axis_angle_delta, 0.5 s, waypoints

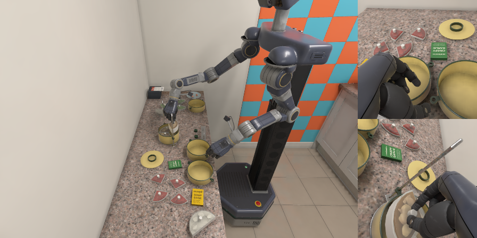R 563 32 150, 0 0 -100, 34 94 0, 1, tips 15 35 124, 16 57 126, 6 44 64, -10 41 57, -22 41 52. L 343 267 114, 27 -39 -88, -82 -58 0, 18, tips 15 -23 125, 15 -70 126, 6 -43 74, -10 -40 66, -21 -39 60. Base. Camera 474 1012 872, 4 -81 -58, -100 -3 -3

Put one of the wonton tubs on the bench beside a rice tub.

right position: -0.7 -0.3 0.3; rotation: -0.01 0.22 -0.97 0.5; gripper: 0.0; thumb: 0.2 1.8 -0.7; index: 0.3 -1.7 -0.7; middle: 0.0 0.1 -0.1; ring: -0.1 0.2 -0.2; little: 0.0 0.1 -0.1
left gripper: 1.8; thumb: 0.0 0.0 0.0; index: 0.0 0.1 0.0; middle: 0.0 0.0 0.0; ring: 0.0 0.0 0.0; little: 0.0 0.0 0.0
base: 0.0 0.0 0.0
